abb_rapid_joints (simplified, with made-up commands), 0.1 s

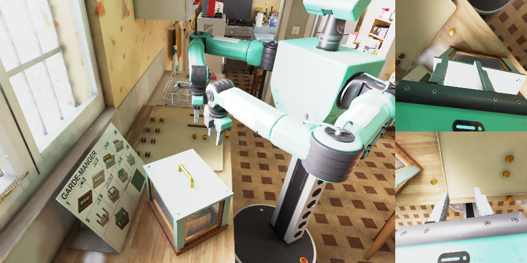R joints 90 58 -96 126 -94 85 -88, 464 -247 259, 1 0 -100, -41 -91 -1, 46. L joints 92 22 -91 106 -82 80 87, 496 -17 306, -9 -17 -98, -7 98 -16, 46. Torso joints 853. Base. Camera 896 623 837, -37 -74 -56, -90 43 4
T_ROB_R: MoveAbsJ [90.3,58.1,-96.2,125.6,-94.0,84.7,-88.4], v10, fine, tool0;
T_ROB_R: g_MoveTo 45.7;
T_ROB_L: MoveAbsJ [92.2,22.5,-91.1,106.0,-82.2,80.1,86.6], v10, fine, tool0;
T_ROB_L: g_MoveTo 45.7;
Set_torso [853.2];
Set_base [0.0,0.0,0.0];

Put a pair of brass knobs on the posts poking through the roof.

T_ROB_R: MoveAbsJ [86.6,65.0,-98.6,126.8,-98.7,81.7,-104.7], v400, fine, tool0;
T_ROB_L: MoveAbsJ [88.4,18.8,-95.4,106.6,-89.1,77.8,81.6], v400, fine, tool0;
